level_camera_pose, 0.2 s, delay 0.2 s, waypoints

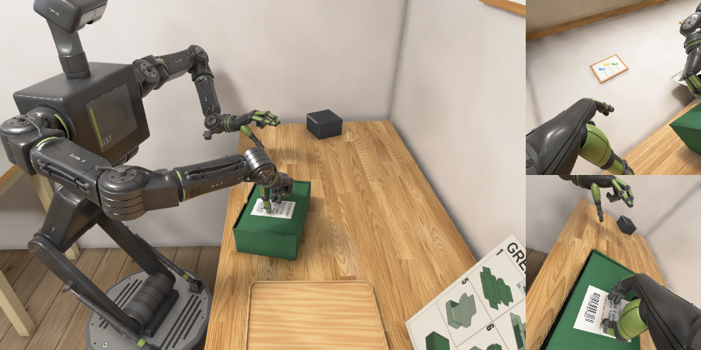R -1 644 838, 0 100 0, 44 0 90, 33, tips 15 22 124, 24 71 126, 6 70 125, -10 40 66, -21 39 59. L -8 579 1136, 79 48 -38, -43 88 21, 96, tips 15 12 123, 24 -106 124, 7 -106 125, -10 -40 66, -21 -39 60. Base. Camera 1543, -2 55 84, 100 5 0
R500661459500600500544500590033t500500500i500500500m500500500r500500500l500500500 L498645534579548462457588521096t500500500i500500500m500500500r500500500l500500500 B500500500

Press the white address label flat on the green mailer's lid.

R499659459500600501545499589034i500501500m500502501 L498645534580547462457588520096t500500499m500501499r500500499 B500499500
